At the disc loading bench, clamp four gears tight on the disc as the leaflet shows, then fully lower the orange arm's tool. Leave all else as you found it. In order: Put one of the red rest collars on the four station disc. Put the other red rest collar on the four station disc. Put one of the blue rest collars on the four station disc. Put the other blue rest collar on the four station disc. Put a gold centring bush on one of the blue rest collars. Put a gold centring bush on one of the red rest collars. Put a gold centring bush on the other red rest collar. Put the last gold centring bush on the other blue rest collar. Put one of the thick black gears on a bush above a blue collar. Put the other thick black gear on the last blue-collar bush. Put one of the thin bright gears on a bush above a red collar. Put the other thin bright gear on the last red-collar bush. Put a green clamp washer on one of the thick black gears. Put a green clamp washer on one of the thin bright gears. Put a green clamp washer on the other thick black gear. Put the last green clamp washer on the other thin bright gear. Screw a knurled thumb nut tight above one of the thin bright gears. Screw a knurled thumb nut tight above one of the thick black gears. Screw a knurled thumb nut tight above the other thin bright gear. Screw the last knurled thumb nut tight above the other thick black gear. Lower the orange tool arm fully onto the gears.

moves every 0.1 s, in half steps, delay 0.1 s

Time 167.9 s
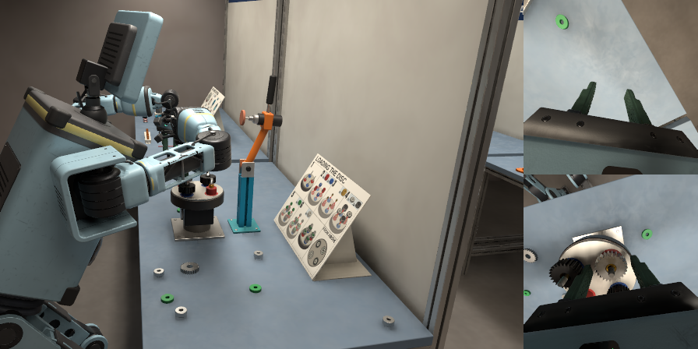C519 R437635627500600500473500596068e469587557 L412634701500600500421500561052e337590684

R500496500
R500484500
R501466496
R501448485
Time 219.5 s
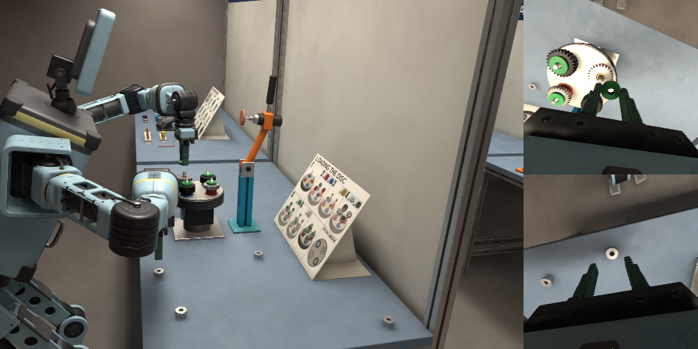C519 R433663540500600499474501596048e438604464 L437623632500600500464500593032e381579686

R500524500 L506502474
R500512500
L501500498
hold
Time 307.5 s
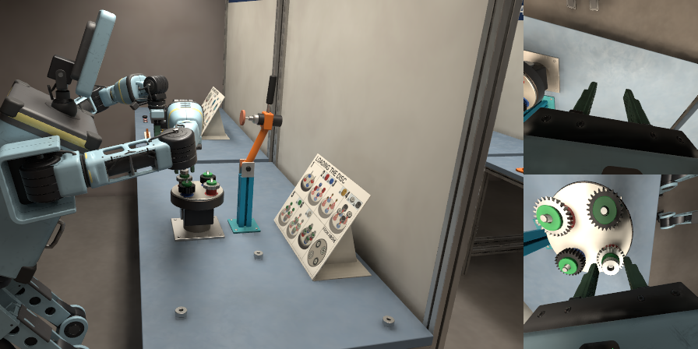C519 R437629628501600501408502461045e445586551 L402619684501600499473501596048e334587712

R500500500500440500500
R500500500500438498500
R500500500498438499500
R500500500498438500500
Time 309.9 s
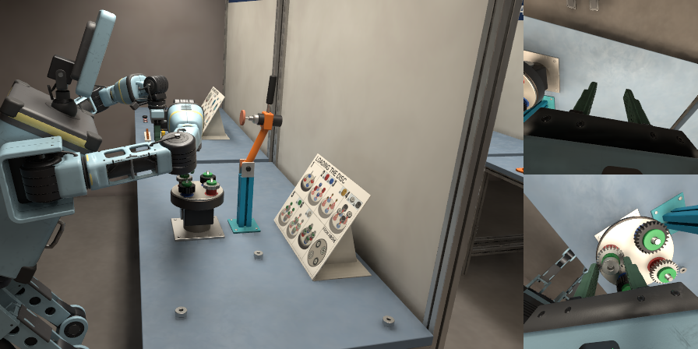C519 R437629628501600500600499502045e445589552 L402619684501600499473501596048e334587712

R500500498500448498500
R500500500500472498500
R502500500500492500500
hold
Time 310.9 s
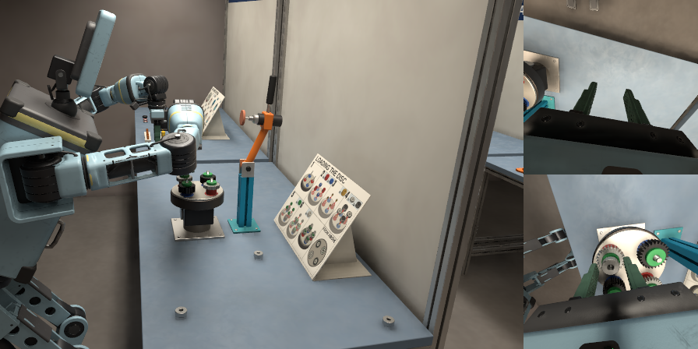C519 R438629627501600501593499537045e445590552 L402619684501600499473501596048e334587712

R498500500500500500495
hold
R500500500500500500495
hold
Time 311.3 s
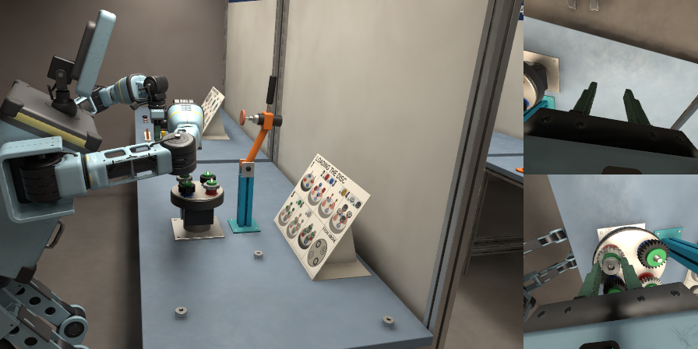C519 R437629627501600501593499537031e445590552 L402619684501600499473501596048e334587712

R500500500500500500495
hold
R500500500500500500495
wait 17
R500500500500504500500
R500500500500516500500
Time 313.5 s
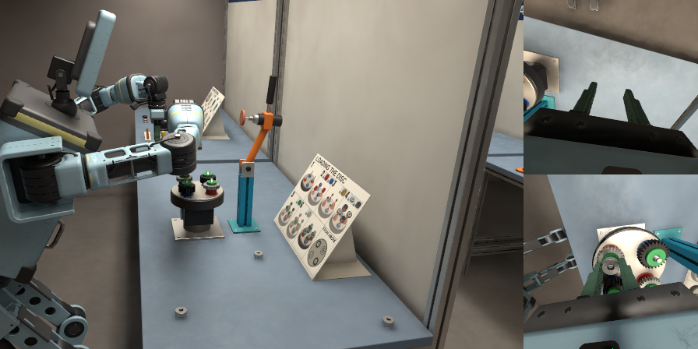C519 R438629627501600501593499537029e445590552 L402619684501600499473501596048e334587712

R500500500500528500500
R500500500500532500500
R500500500500532500500
R500500500500530500500
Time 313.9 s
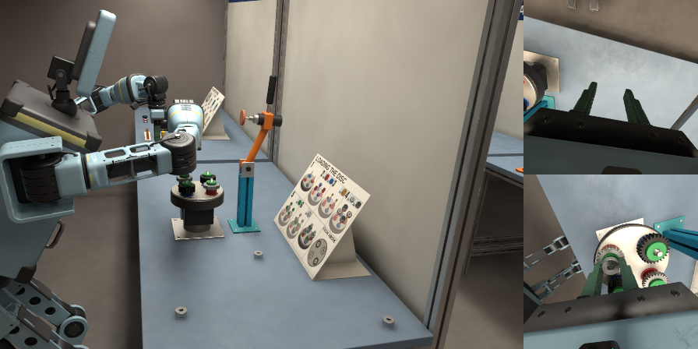C519 R437629627501600500598499520029e445589552 L402619684501600499473501596048e334587712

R500500500500530500500
R500500500500532500500
R500500500500532500500
R500500500502530500500
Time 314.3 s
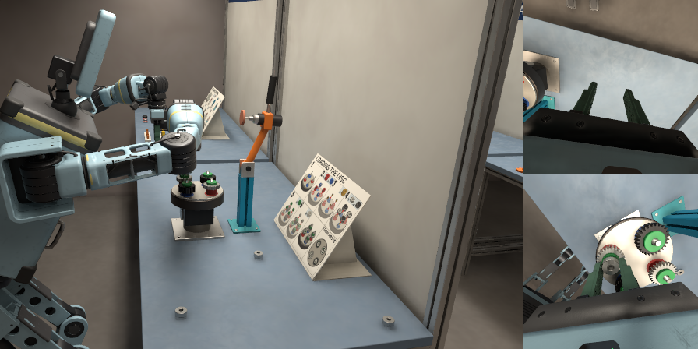C519 R437629627501600500600499497029e445589552 L402619684501600499473501596048e334587712

R500500500502530501500
R500500500500530502500
R500500500500532500500
R500500500500532500500
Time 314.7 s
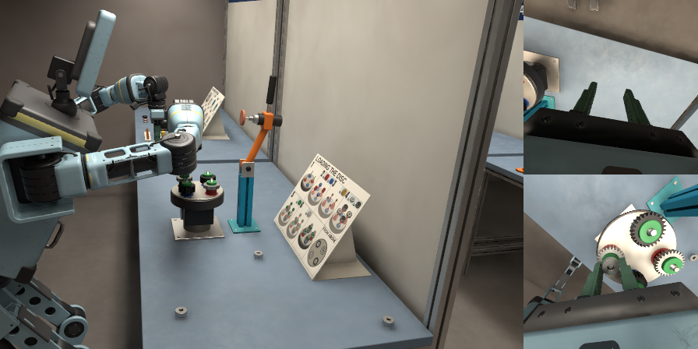C519 R437629627501600501597500475029e445589552 L402619684501600499473501596048e334587712

R500500500500532500500
R500500500500532500500
R500500500500532500500
R500500500500530500500
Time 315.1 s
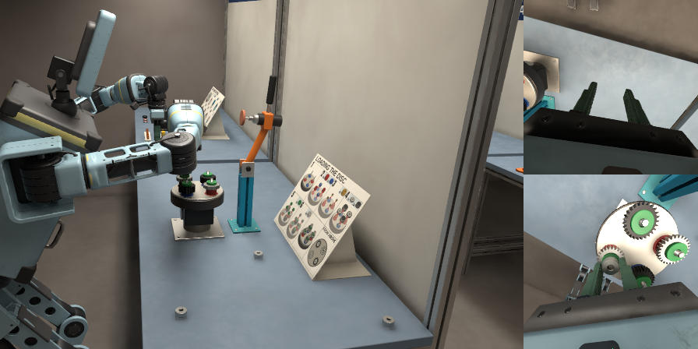C519 R437629627501600501588500453029e445589552 L402619684501600499473501596048e334587712

R500500500500526500500
R500500500500516500500
hold
hold
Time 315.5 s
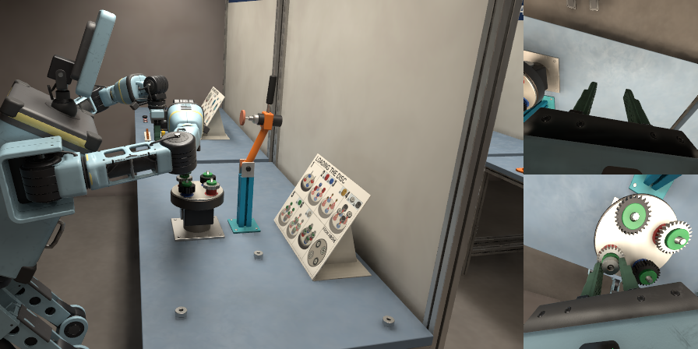C519 R437629627501600501579500439029e445589552 L402619684501600499473501596048e334587712

R500500500500514500500
R500500500500542500500
R500500500502568500500
R500500500502578500500
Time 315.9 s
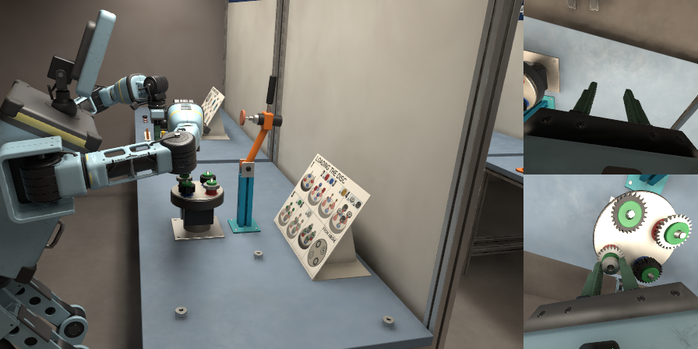C519 R437629627501600501570500428030e445589552 L402619684501600499473501596048e334587712

R500500500500580502500
R500500500500578502500
R500500502500578500500
R500500500502580500500
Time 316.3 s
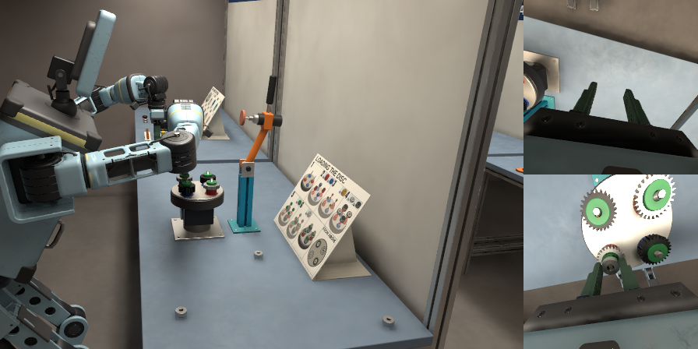C519 R437629627501600501519501402030e445588552 L402619684501600499473501596048e334587712

R500500500502580500500
R500502500502580501500
R500500502500578502500
R502500501500578500500
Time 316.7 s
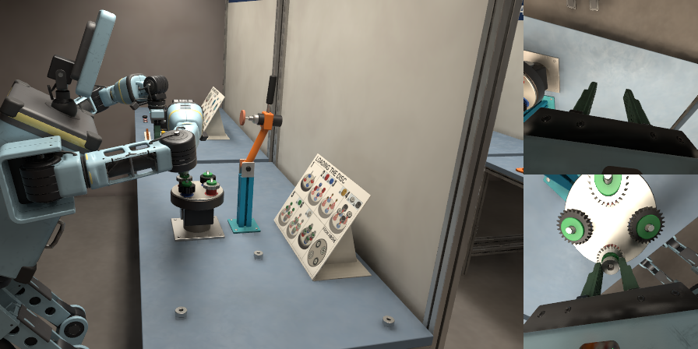C519 R437629628501600501462501408030e445587551 L402619684501600499473501596048e334587712

R500500500502568500500
R500500502502538500500
hold
hold
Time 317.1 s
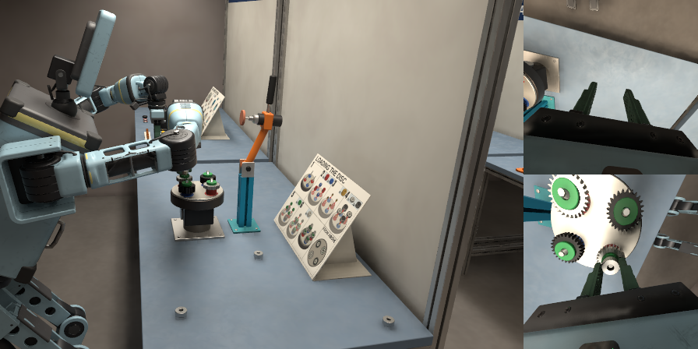C519 R437629628501600500426501433030e445587552 L402619684501600499473501596048e334587712

R500500500500500500516
hold
hold
hold
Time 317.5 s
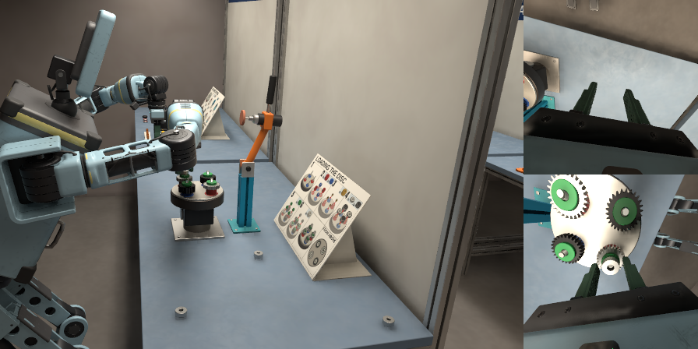C519 R437629628501600500425501434045e445587552 L402619684501600499473501596048e334587712

hold
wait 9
R500500500500490500500
R500500500500466500500
R500500500500446500500
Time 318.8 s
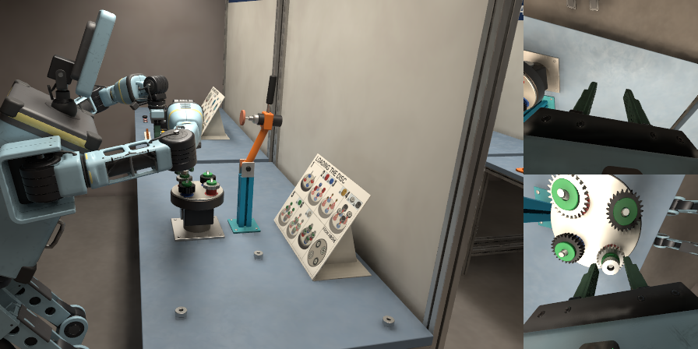C519 R437629628501600500427501431045e445587552 L402619684501600499473501596048e334587712

R500500500500440500500
R502500500500438498500
R502500500500438498500
R500500500498438500500
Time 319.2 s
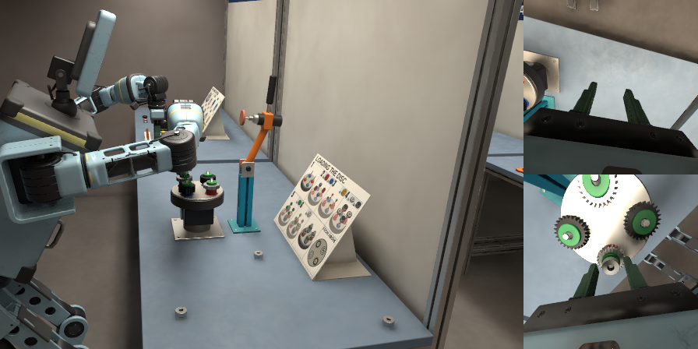C519 R437629628501600501462501408045e445587552 L402619684501600499473501596048e334587712

R500500500498438500500
R500500502500438500500
R500500500500438498500
R500500500500438498500
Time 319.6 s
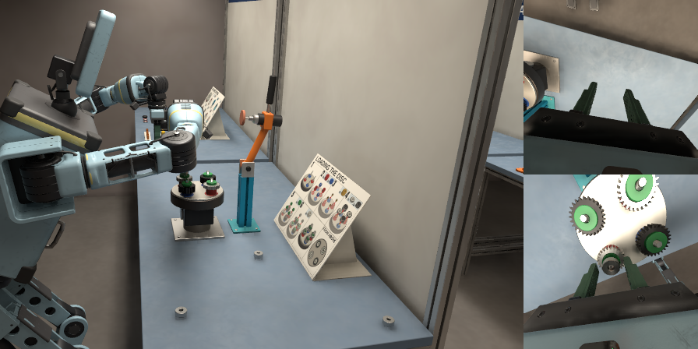C519 R438629628501600501508501400045e445588552 L402619684501600499473501596048e334587712

R498500500500438500500
R498502500500438500500
R500502500500438500500
R500500500500438500500
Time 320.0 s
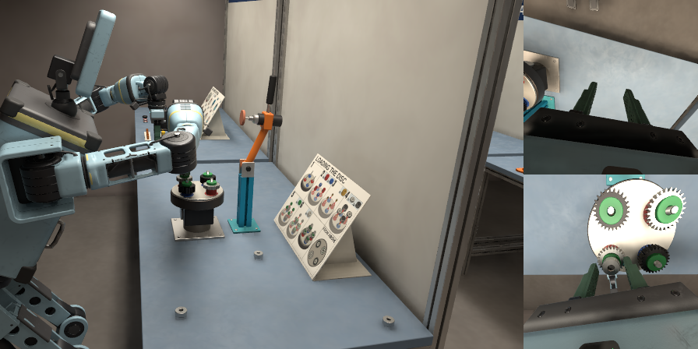C519 R437629628502600501552500414045e445589552 L402619684501600499473501596048e334587712

R500498500498438500500
R500500500498438499500
R500500500500438498500
R500500498500438500500
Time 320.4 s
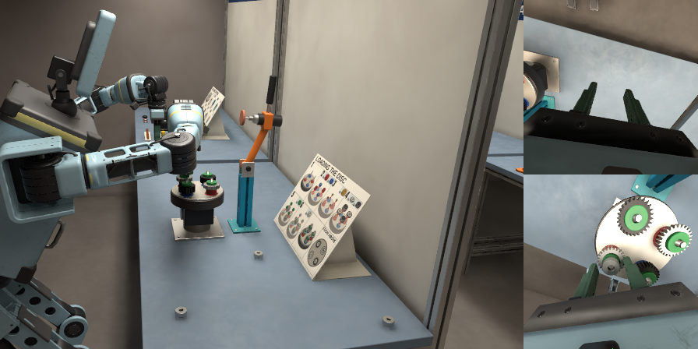C519 R437629628501600501585499447045e445589552 L402619684501600499473501596048e334587712

R502500500500438500500
R502500500500438500500
R500500500500438500500
R500500500498440500500
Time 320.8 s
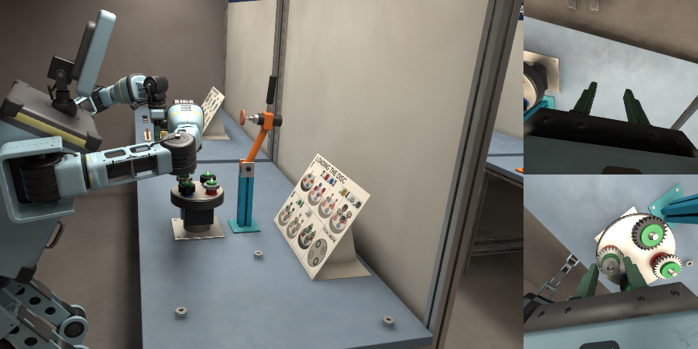C519 R438629628501600501600499491045e445590552 L402619684501600499473501596048e334587712

R500500500498438499500
R498500500500438498500
R500500500500438500500
R500500500500438500500
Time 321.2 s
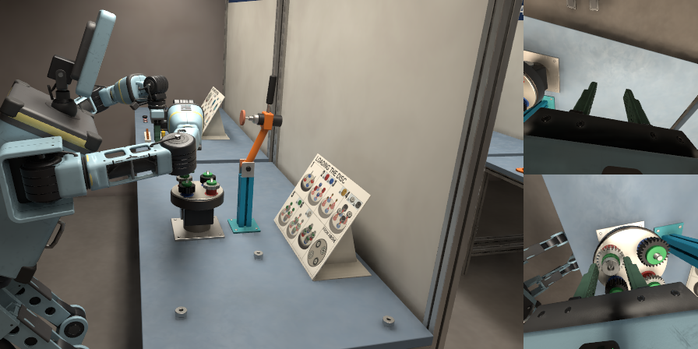C519 R437629628501600501593499536045e445590552 L402619684501600499473501596048e334587712

R500500500500448500500
R500500500500472500500
hold
hold
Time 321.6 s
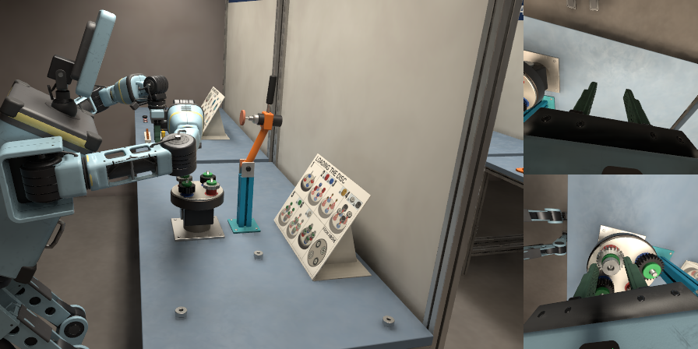C519 R437629628501600501575499566045e445590552 L402619684501600499473501596048e334587712

hold
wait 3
R500500500500500500495
hold
R500500500500500500495
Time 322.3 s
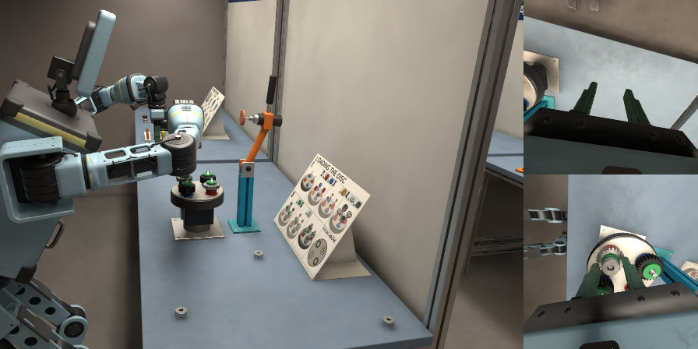C519 R437629628501600501575499566040e445590552 L402619684501600499473501596048e334587712

hold
R500500500500500500495
hold
R500500500500500500495
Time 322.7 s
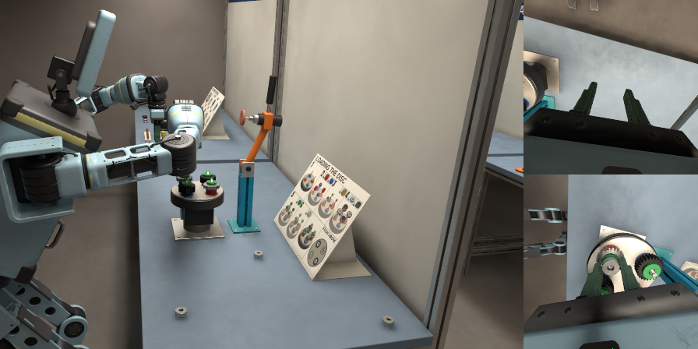C519 R437629628501600501575499566030e445590552 L402619684501600499473501596048e334587712

hold
R500500500500500500495
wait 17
R500500500500512500500
R500500500500542500500
R500500500500570500500
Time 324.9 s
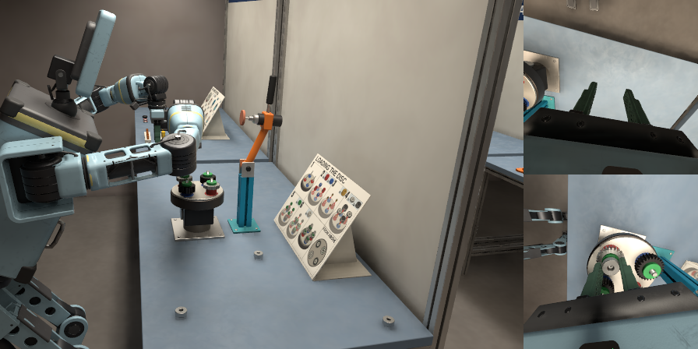C519 R437629628501600501577499564030e445590552 L402619684501600499473501596048e334587712

R500500500502580500500
R502500500502580500500
R500500502502582500500
R500500502502582500500
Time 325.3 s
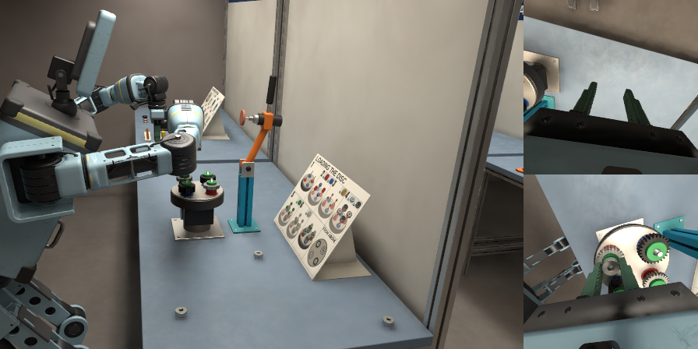C519 R437629627501600501599499515030e445590552 L402619684501600499473501596048e334587712

R500500502500582500500
R500500500500580500500
R500500498500476500500
hold
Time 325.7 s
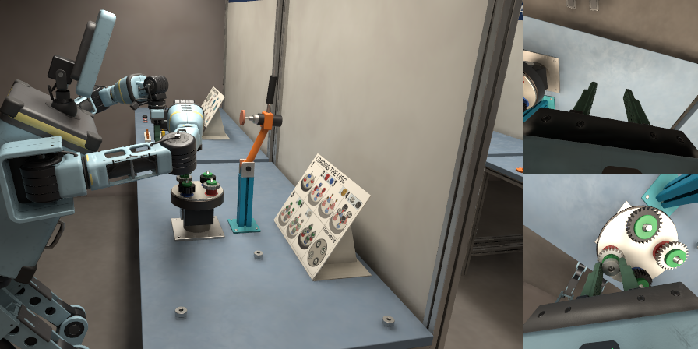C519 R438629628501600501590499457030e445589552 L402619684501600499473501596048e334587712

R500500500
hold
hold
R500500500500500500516
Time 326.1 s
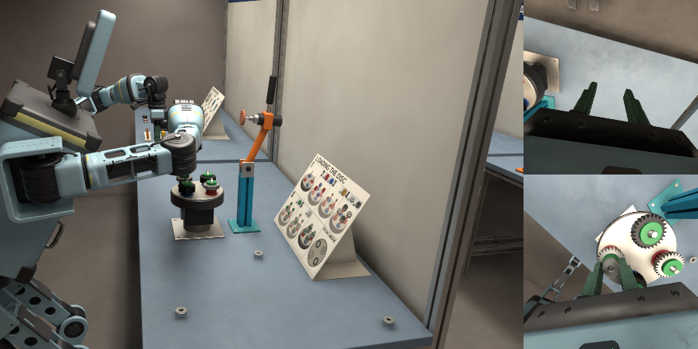C519 R437629628501600501598500480029e445590552 L402619684501600499473501596048e334587712

hold
hold
hold
hold
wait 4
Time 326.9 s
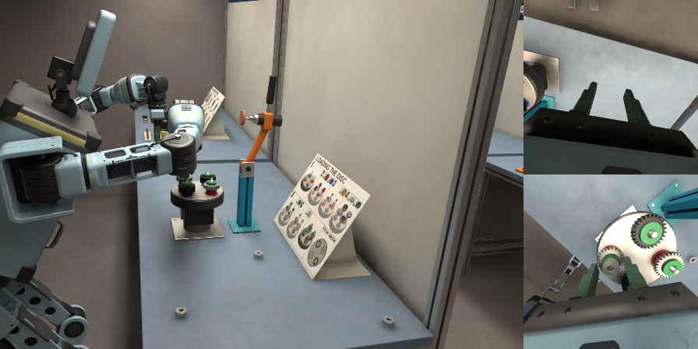C519 R437629628501600501598500480045e445590552 L402619684501600499473501596048e334587712

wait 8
R500500500500490500500
R500500500500466500500
R500500500500448500500
R502500500500440500500
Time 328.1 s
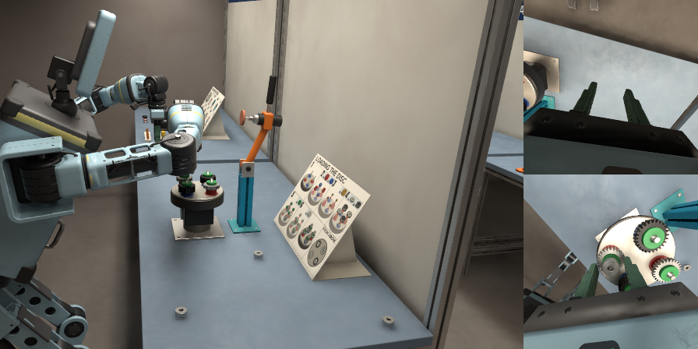C519 R437629628500600501600500496045e445590552 L402619684501600499473501596048e334587712

R502500500500438498500
R500500500498438499500
R500500500498448500500
R500500500500470500500
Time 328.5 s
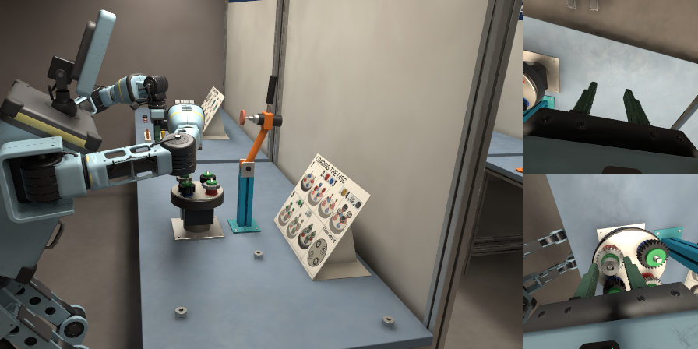C519 R438629628500600500591499540045e445590552 L402619684501600499473501596048e334587712

hold
hold
hold
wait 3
R500500500500500500460
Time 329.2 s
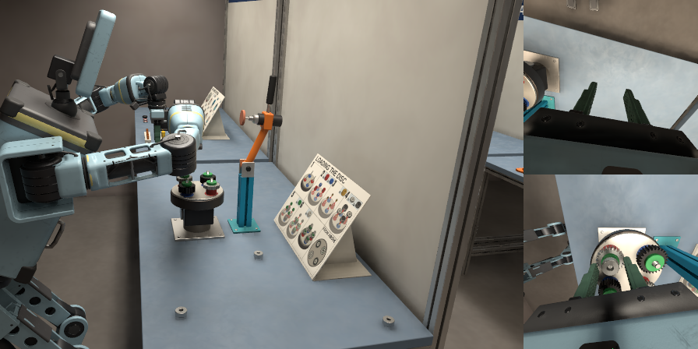C519 R438629628500600501588499548045e445590552 L402619684501600499473501596048e334587712

R500500500500500500460
R500500500500500500460
R502500500500502500471
hold
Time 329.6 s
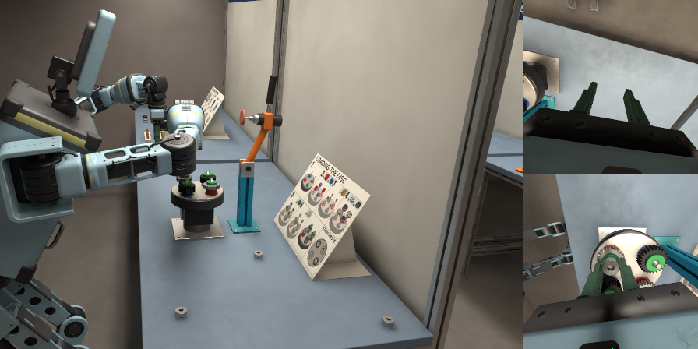C519 R437629627500600501588499548029e445590552 L402619684501600499473501596048e334587712

hold
R502500500500500500500
hold
hold
hold
R500500500
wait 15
R500500500500504500500
R500500500500512500500
R500500500500520500500
R500500500500522500500
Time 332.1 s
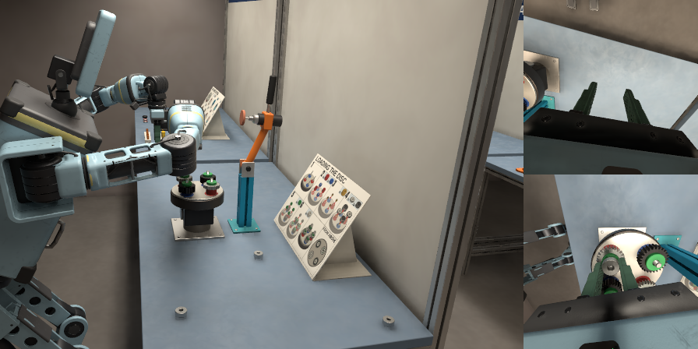C519 R437629627500600501589499545029e445590552 L402619684501600499473501596048e334587712

R500500500500524500500
R500500500500524500500
R500500500500522500500
R500500500502518500500
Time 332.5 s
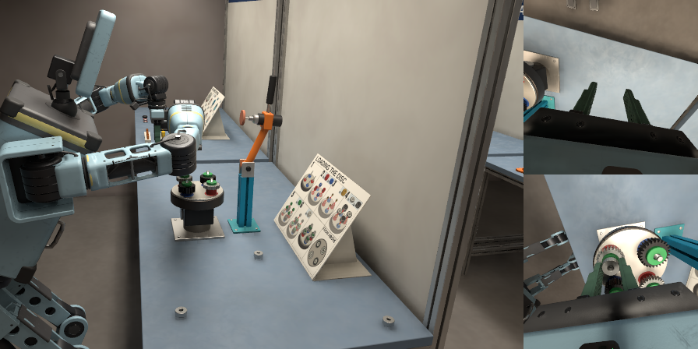C519 R437629627500600501595500530029e445590552 L402619684501600499473501596048e334587712

R500500500502512500500
R500500500500510500500
R500500500500508500500
R500500500500508500500
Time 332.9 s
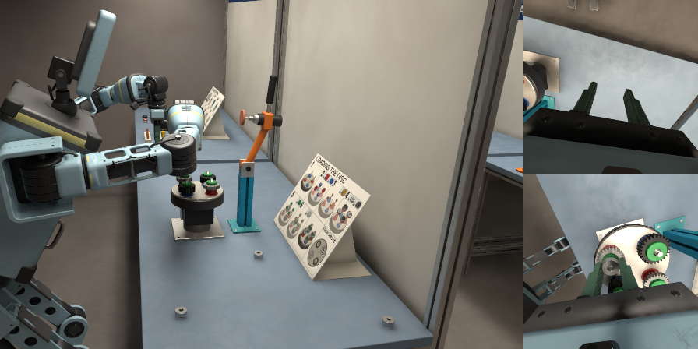C519 R437629627500600501598499522029e445590552 L402619684501600499473501596048e334587712

R500500500500510500500
R500500500500510500500
R500500500500508500500
R500500500500510500500
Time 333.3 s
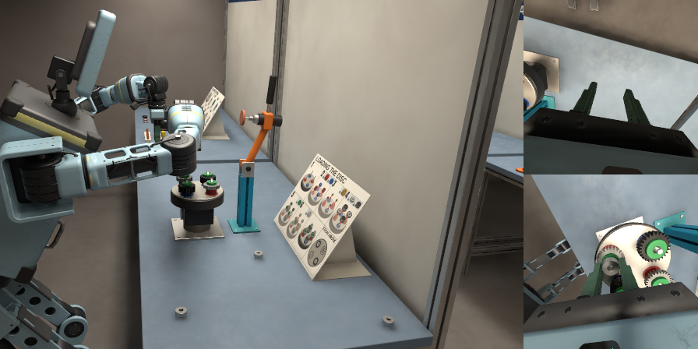C519 R437629628500600501599499516029e445590552 L402619684501600499473501596048e334587712

R500500500500518500500
R500500500500522500500
R500500500500522500500
R500500500500524500500
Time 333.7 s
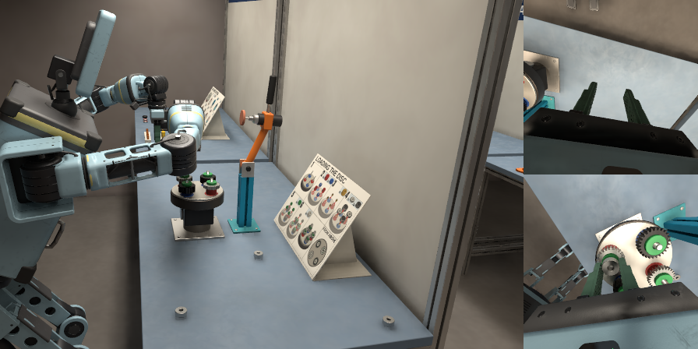C519 R437629628500600501600500506029e445590552 L402619684501600499473501596048e334587712

R500500500500524500500
R500500500500522500500
R500500500500516500500
R500500500500512500500
